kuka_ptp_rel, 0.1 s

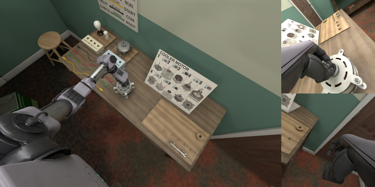R joints -52 49 122 -4 -37 59, 265 -415 196, 0 0 -100, 99 -15 0, 8, tips 15 30 109, 22 63 110, 5 43 74, -11 40 66, -27 38 59. L joints 13 29 66 68 -82 -92, 432 395 99, 1 -4 -100, -27 96 -4, 5, tips 18 -38 122, 22 -60 124, 5 -56 123, -12 -43 56, -28 -40 51. Torso joints 662. Base. Head 40 69. Camera 203 37 950, 28 24 -93, 65 -76 0

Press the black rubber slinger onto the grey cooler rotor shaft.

R: PTP_REL {A1 0.01, A2 -0.06, A3 0.02, A4 0.02, A5 -0.02, A6 -0.08}
R: GRIP(8.0)
L: GRIP(0.5)
